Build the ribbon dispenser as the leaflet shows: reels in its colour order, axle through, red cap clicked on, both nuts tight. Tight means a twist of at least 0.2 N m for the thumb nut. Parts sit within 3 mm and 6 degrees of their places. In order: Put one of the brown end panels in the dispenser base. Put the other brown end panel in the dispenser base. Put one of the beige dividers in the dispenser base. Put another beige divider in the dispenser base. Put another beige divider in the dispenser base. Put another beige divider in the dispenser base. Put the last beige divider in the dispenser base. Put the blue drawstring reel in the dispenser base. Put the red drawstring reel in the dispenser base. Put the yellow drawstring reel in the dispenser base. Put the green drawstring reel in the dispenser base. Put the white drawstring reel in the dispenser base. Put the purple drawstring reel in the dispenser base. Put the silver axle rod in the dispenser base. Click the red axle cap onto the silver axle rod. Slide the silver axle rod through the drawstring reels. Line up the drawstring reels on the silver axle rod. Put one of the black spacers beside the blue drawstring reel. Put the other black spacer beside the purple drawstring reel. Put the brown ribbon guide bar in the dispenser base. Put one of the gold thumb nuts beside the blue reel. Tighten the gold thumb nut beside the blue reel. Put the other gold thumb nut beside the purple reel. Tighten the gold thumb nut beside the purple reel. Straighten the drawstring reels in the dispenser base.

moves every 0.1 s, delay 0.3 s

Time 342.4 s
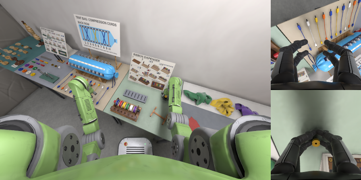C557 R578699356500600499405500531000t518495647i518507647m482519646r482481646e560629281 L411653348475588540433454559044t518530647i518470647m482470647r482530647e448633258 E500557

hold
hold
R500497499t500516491
R500494499
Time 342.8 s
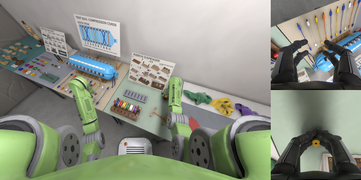C557 R578699356500600499405500531000t518496647i518506647m482518646r482482646e560629281 L411653348475588540433454559044t518530647i518470647m482470647r482530647e448633258 E500557

R500493499
R500492499
R500490500
R501489499
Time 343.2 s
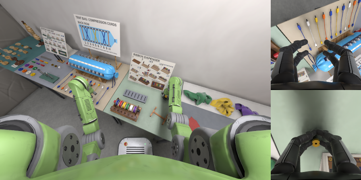C557 R578697356500600499405500531000t518496646i518506647m482518646r482482646e560629281 L411653348475588540433454559044t518530647i518470647m482470647r482530647e448633258 E500557

R500490499
R500490499
hold
hold
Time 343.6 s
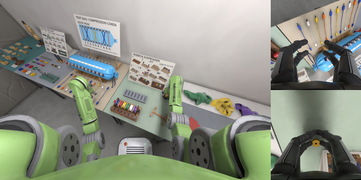C557 R578693356500600500405500531000t518496646i518506647m482518646r482482646e560628281 L411653348475588540433454559044t518530647i518470647m482470647r482530647e448633258 E500557

R500499500
hold
hold
R492492496500499500500 L498500499499503501500
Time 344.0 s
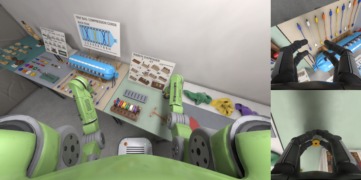C557 R578692356500600500405500531000t518496646i518506647m482518646r482482646e560627281 L411653348475588540433454559044t518530647i518470647m482470647r482530647e448633258 E500557

R484484493e494502492 L496500498497507501500t500502500i500498500m500498500r500502500
R477476490501498500500 L494501497495510501500
R472473488500497500500 L493501497494512502500
R466475488499496500500 L493501497494514502500t500502500i500498500m500497500r500503500
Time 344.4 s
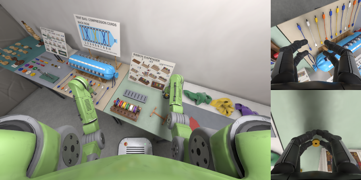C557 R576689355500600500405500531000t518496646i518506647m482518646r482482646e558628279 L411653348476589540436455562045t518530647i518470647m482470647r482530647e448633259 E500557

R462481488499496501500 L493502497494514502500t500502500i500498500
R459487488500496501500 L493502497494514502500t500503500i500497500m500497500r500503500
R458492488500496501500 L493502497493514502500
R457493488499497501500 L494502497493514502500t500503500i500497500m500497500r500503500
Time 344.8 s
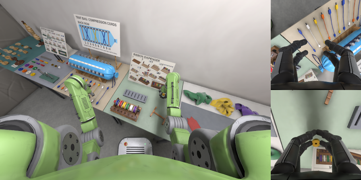C557 R565680352501600500404500527000t518496646i518506647m482518646r482482646e555627275 L408654348480591536448459574048t518532647i518468647m482468647r482532647e447631261 E500557

R456494488499497500500 L494501497494513502500
R455495488499496500500 L494501498494514502500t500503500i500497500m500497500r500503500
R455496488500496501500 L493502498493514503500
R455496488500497501500e490500498 L493502497493514503500t500502500i500497500m500497500r500503500
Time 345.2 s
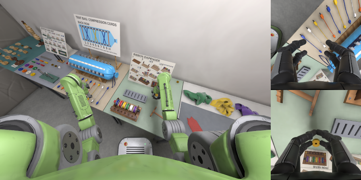C557 R545675346500600500402500521000t518496646i518506647m482518646r482482646e549625270 L405655347485594530468466589055t518535647i518465647m482465647r482535647e444628265 E500557

R455496488499497501500 L493501497494514502500t500502500
R455495489499496501500 L494501497494513502500t500502500i500497500m500497500r500503500
R456493490500496501500 L495502497493513502500t500502500
R457493490500496501500 L495502497493514502500t500503500i500497500m500498500r500503500
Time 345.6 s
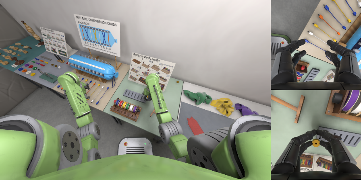C557 R525674342501600500401501516000t518496646i518506647m482518646r482482646e545625268 L402656346487596524489475596060t518538647i518462647m482462647r482538647e442625268 E500557

R458494489500496501500 L494501497494514502500m500498500
R457497488500496501500 L494501497494513503500t500503500i500497500m500497500r500503500
R457499488500496501500 L495501497494512502500
R459501487500495501500 L497501498495510502500
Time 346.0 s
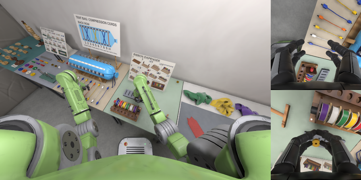C557 R506671338500600500401500510000t518496646i518506647m482518646r482482646e539622270 L400657345488598516510485598065t518541647i518460647m482460647r482540647e440622271 E500557

R459501486500495501500 L498500498497507501500
R459501485500495501500
R459502485500495501500 L500499499500501500500
R459504486500495501500
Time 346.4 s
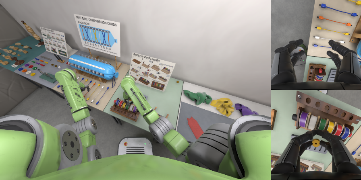C557 R487671333500600500400500504000t518496646i518506647m482518646r482482646e532620271 L398658344488599510527493596070t518543647i518457647m482458647r482542647e439620272 E500557

R458505487500495501500
R461506488500496501500
R466508489501497501500
R472511492501498501500
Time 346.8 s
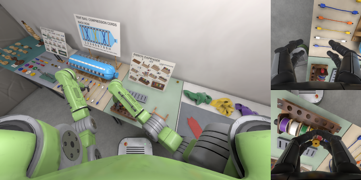C557 R469673327500600500400500496000t518496646i518506647m482518646r482482646e522618274 L397658344488599510529494596070t518543647i518457647m482457647r482543647e439620273 E500557

R479512495
R487511497
R492509499
R497505499
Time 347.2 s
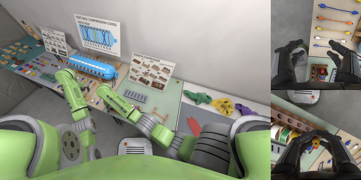C557 R455677323500600500400500492000t518496646i518506647m482518646r482482646e514617275 L397658344488599510528494596070t518543647i518457647m482457647r482543647e440620273 E500557

hold
Re499504501
hold
hold
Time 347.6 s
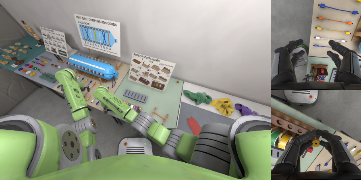C557 R451681323500600500400500492000t518496646i518506647m482518646r482482646e513617276 L397658344488599510528494596070t518543647i518457647m482457647r482543647e439620273 E500557

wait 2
R502499499 L502499498
L502498498
R502499499
hold
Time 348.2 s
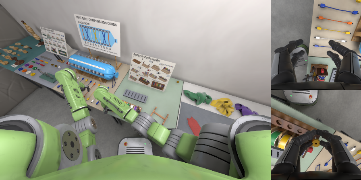C557 R451681323500600500400500492000t518496646i518506647m482518646r482482646e513617276 L398658344488599510528494596070t518543647i518457647m482457647r482543647e440620272 E500557

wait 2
R501501499
R502502498
R502503498 L502499499
R502503498
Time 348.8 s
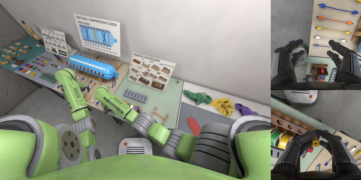C557 R451681323500600500400500492000t518496646i518506647m482518646r482482646e513618276 L398658344488599510528493596070t518543647i518457647m482457647r482543647e440620272 E500557

R501503499
R501502499
R501501499
hold
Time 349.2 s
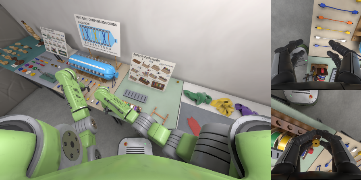C557 R452682323500600500400500492000t518496646i518506647m482518646r482482646e513618275 L398658344488599510528493596070t518543647i518457647m482457647r482543647e440620272 E500557

hold
hold
R501499499
hold
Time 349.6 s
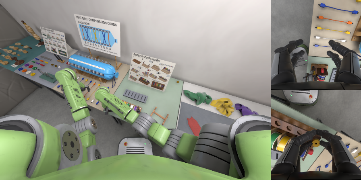C557 R452683323500600500400500492000t518496646i518506647m482518646r482482646e513618275 L398658344488599510528494596070t518543647i518457647m482457647r482543647e440620272 E500557

R500500499
R500501499
R501501499
R501501498
hold
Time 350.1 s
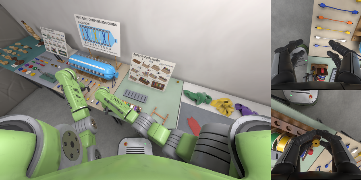C557 R451684323500600500400500492000t518496646i518506647m482518646r482482646e513618275 L398658344488599510528493596070t518543647i518457647m482457647r482543647e440620272 E500557

R501500499
hold
hold
hold
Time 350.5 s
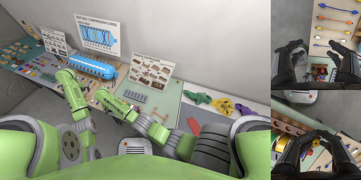C557 R451684322500600500400500492000t518496646i518506647m482518646r482482646e513619275 L398658344488599510528493596070t518543647i518457647m482457647r482543647e440620272 E500557

R501500499
R501501499
R501501499
R501501499
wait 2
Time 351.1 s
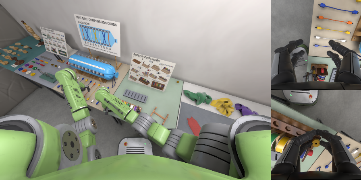C557 R451685322500600500400500492000t518496646i518506647m482518646r482482646e513619275 L398658344488599510528493596070t518543647i518457647m482457647r482543647e440620272 E500557

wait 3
R501499499
R501500499
R501501499
R501502499
hold
R501502499
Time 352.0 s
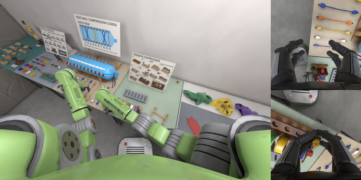C557 R451685323500600500400500492000t518496646i518506647m482518646r482482646e513619275 L398658344488599510528493596070t518543647i518457647m482457647r482543647e440620272 E500557

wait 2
R501501499
R501500499
R500500499499504500500
R499499499499510500500
R498499499500515500500
R498500500500518500500
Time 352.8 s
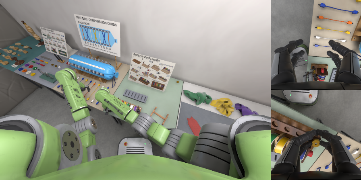C557 R451686323500600500400500493000t518496646i518506647m482517646r482482646e513619276 L398658344488599510528493596070t518543647i518457647m482457647r482543647e439620273 E500557

R497500500500520500500
R497500500500520500500
R497500500500519500500
R498500501500519501500e497500502 Le500499501
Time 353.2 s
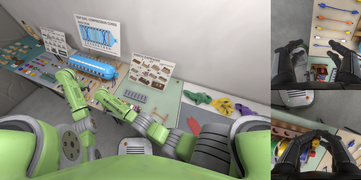C557 R450686323500600500401500516000t518496646i518506647m482517646r482482646e511617276 L398658344488599510528493596070t518543647i518457647m482457647r482543647e439620273 E500557

R498500501500520501500
R498499501500520500500
R498500501500519500500
R498500501500519500500
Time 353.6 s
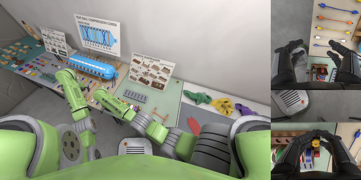C557 R449685323500600500410500544000t518496646i518506647m482517646r482482646e510616277 L398658344488599510528494596070t518543647i518457647m482457647r482543647e439620273 E500557

R498499501500519500500
R498499501500519501500
R498499501500519501500
R499499502500519500500
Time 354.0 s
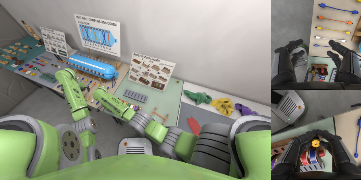C557 R448685324500600500425500566000t518496646i518506647m482517646r482482646e509615278 L398658344488599510528493596070t518543647i518457647m482457647r482543647e440620273 E500557

R499499502500519500500
R499499503500520500500
R499499503501520500500
R500500503501519500500
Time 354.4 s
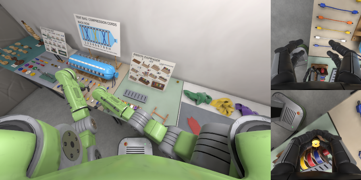C557 R447685325500600499447501585000t518496646i518506647m482517646r482482646e508613279 L398658344488599510528494596070t518543647i518457647m482457647r482543647e439620272 E500557

R500499503500519501500
R500499503500519501500
R500499503500519500500
R500499503500519500500
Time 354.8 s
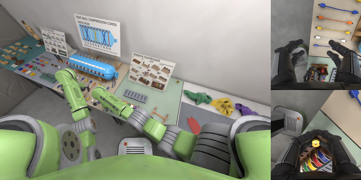C557 R446685326500600500474500596000t518496646i518506647m482517646r482482646e507611280 L398658344488599510528493596070t518543647i518457647m482457647r482543647e440620272 E500557

R500500503501516500500
R500499502501512500500
R500499501500507500500
Re501504500
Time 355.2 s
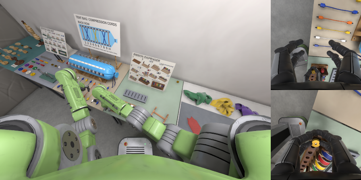C557 R446685328500600499506501600000t518496646i518506647m482517646r482482646e506609281 L398658344488599510528494596070t518543647i518457647m482457647r482543647e439620272 E500557

hold
hold
Ri500477487r500522491
Rt500506495i500487492m500487495r500515494
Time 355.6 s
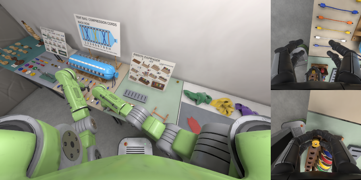C557 R446685328500600499515501599000t518496646i518506647m482517645r482481646e506609282 L398658344488599510528493596070t518543647i518457647m482457647r482543647e439620272 E500557

Rt500489499i500506498m500500499r500501498
Rt500477500i500520500m500510501r500492500
Rt500478501i500522501m500512501r500490501
R501499499m500511501r500490501
Rm500505501r500495501
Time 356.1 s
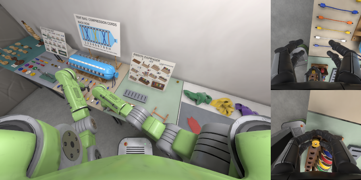C557 R446685328500600499515501599000t518491645i518507645m482518645r482480646e506609282 L398658344488599510528493596070t518543647i518457647m482457647r482543647e439620272 E500557

Rm500501500r500499500
Rr500501500 L501499498500500501500
L501499499
hold
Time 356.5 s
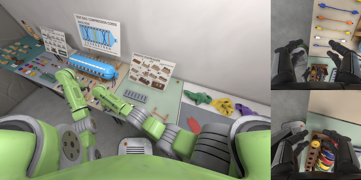C557 R446685328500600499514501599039t518472646i518527646m482529647r482471647e506609281 L398658344488599510528494596070t518543647i518457647m482457647r482543647e440620272 E500557

L501499499
hold
hold
R501499498500496501500
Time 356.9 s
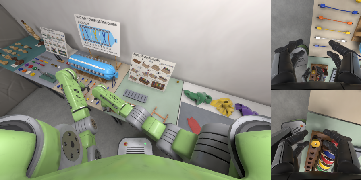C557 R446685328500600499514501599040t518472646i518528646m482528646r482472647e506609281 L398658344487599510528494596070t518543647i518457647m482457647r482543647e440620272 E500557

R501499497500490501500
R501499497501486500500
R501500496501483500500
R502500495500482500500
R502499495500482500500i500499500m500499500r500501500
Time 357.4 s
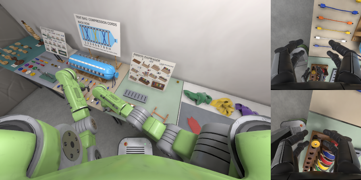C557 R446685328499600500505500600040t518472646i518528646m482528646r482472647e507610281 L398658344487599510528494596070t518543647i518457647m482457647r482543647e440620272 E500557

R501499496500482500500t500501500
R502500496500482500500t500500501i500499500
R502499496500482500500t500504499i500495499m500495499r500506499
R503499496500482500500t500502500i500499500m500499500r500502500
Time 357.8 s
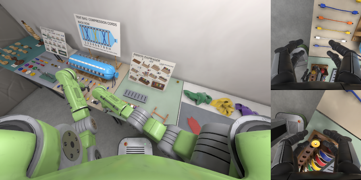C557 R446685326500600500478500598040t518472646i518528646m482528646r482472647e507611280 L398658344487599510528494596070t518543647i518457647m482457647r482543647e440620272 E500557

R503500496500482500500t500504499i500495499m500495499r500505499
R502500496500482500500t500499500i500501500m500501500r500499500
R502499497500482500500t500503499i500495499m500495499r500505499
R503499497500482500500t500499501i500501501m500501501r500499501
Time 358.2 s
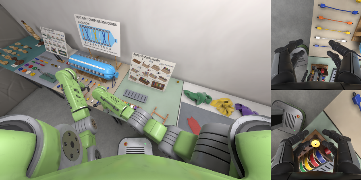C557 R447685325500600500452500588035t518475646i518525646m482525646r482475646e508613279 L398658344487599510528494596070t518543647i518457647m482457647r482543647e440620272 E500557

R504500497500484500500t500504499i500495499m500495499r500505499
R503500497500488500500t500500501i500501501m500501501r500498501
R502499498500494500500
R501499499
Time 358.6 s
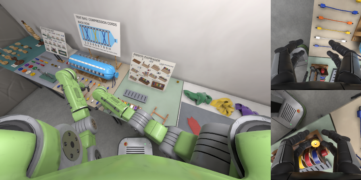C557 R448686324500600500430500572032t518476646i518523646m482523646r482477646e509614278 L398658344487599510528494596070t518543647i518457647m482457647r482543647e440620272 E500557

Rr500499500
hold
hold
R503499498
R505498498
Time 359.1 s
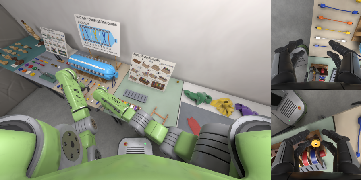C557 R448686324500600500425500566031t518476647i518523647m482523647r482476647e509614278 L398658344487599510528494596070t518543647i518457647m482457647r482543647e440620272 E500557

R507499500
R508499502
R508499502
R508499502
R507500503
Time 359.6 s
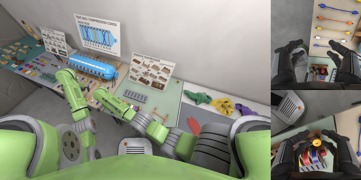C557 R450685324500600500425500566031t518476647i518523647m482524647r482476647e511615277 L398658344487599510528494596070t518543647i518457647m482457647r482543647e440620272 E500557

R504500504
R497500507
R490499509
R490499505
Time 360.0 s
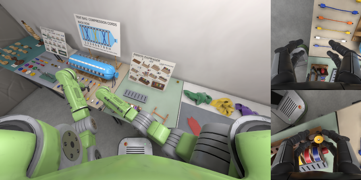C557 R452685326500600500425500566031t518476647i518523647m482524647r482476647e512615278 L398658344487599510528494596070t518543647i518457647m482457647r482543647e440620272 E500557

R494499498
R498499493
R499499490
R497499490
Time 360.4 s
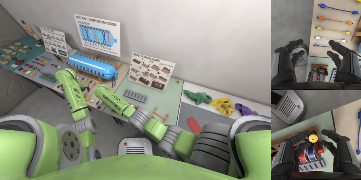C557 R449686328500600499425501566031t518476647i518523647m482524647r482476647e509613280 L398658344487599510528494596070t518543647i518457647m482457647r482543647e440620272 E500557

R495499492
R493499493
R492499494
R492499496r500502500
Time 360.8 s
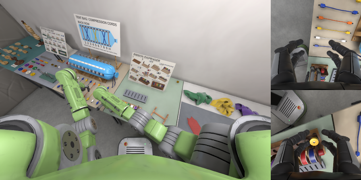C557 R447686325500600500425500566031t518476647i518523647m482524647r482475647e508613279 L398658344487599510528494596070t518543647i518457647m482457647r482543647e440620272 E500557

R492499497
R494499497
R497500496r500503500
R503500492r500501500
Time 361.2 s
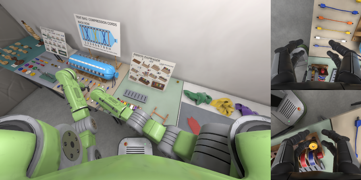C557 R444686323500600500425500566031t518476647i518523647m482524647r482474647e506612279 L398658344487599510528494596070t518543647i518457647m482457647r482543647e440620272 E500557

R509499489
R513499488r500499500
R514499490
R510500495
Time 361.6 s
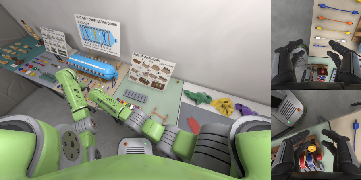C557 R443686321500600500425500566031t518476647i518523647m482524647r482477647e507613277 L398658344488599510528494596070t518543647i518457647m482457647r482543647e440620272 E500557

R505500502
R502500507
R502500508
R503499508
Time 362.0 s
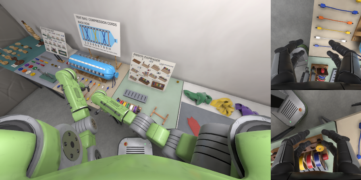C557 R447686318500600500425500566031t518476647i518523647m482524647r482476647e510615274 L398658344487599510528494596070t518543647i518457647m482457647r482543647e440620272 E500557

R504499507
R503498506
R501498505
hold
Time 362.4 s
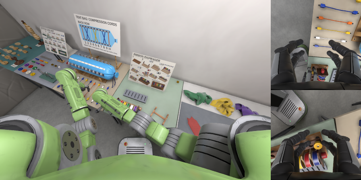C557 R448686322500600500425500566031t518476647i518523647m482524647r482476647e510614277 L398658344488599510528494596070t518543647i518457647m482457647r482543647e440620272 E500557

hold
hold
hold
R504499497
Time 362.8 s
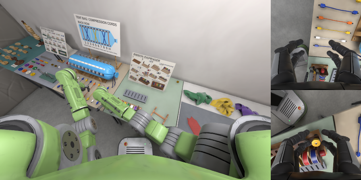C557 R448685324500600500425500566031t518476647i518523647m482524647r482476647e509614278 L398658344487599510528494596070t518543647i518457647m482457647r482543647e440620272 E500557

R506499496
R507500499
R507499502
R508500502
